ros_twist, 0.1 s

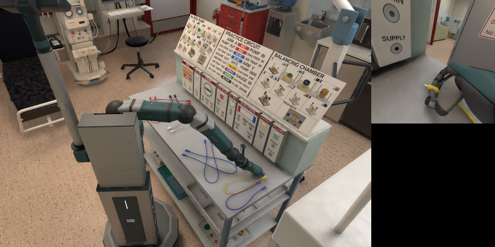R -20 -748 846, 36 -33 -87, -66 -75 1, 0, tips 18 35 105, 19 57 107, 6 44 67. Base. Camera -916 -302 1978, 77 -3 -64, -4 -100 0

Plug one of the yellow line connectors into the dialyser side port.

twist: {linear: {x: -0.011, y: 0.001, z: 0.064}, angular: {x: 0.00, y: 0.00, z: 0.00}}
gripper: {position: 0.000}
thumb: {thumb_x: 0.000, thumb_y: 0.000, thumb_z: 0.000}
index: {index_x: 0.000, index_y: 0.000, index_z: 0.000}
middle: {middle_x: 0.000, middle_y: 0.000, middle_z: -0.009}
cmd_vel: {linear: {x: 0.000, y: 0.000}, angular: {z: 0.00}}
